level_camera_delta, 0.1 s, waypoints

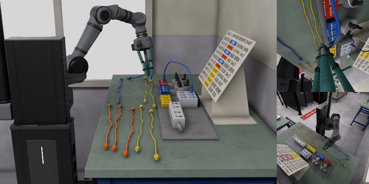R 56 460 1845, 18 95 -25, 88 -4 48, 18. Base. Camera 1444, 0 29 96, 100 1 0

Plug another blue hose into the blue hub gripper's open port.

R508498518516516485482 B500500500
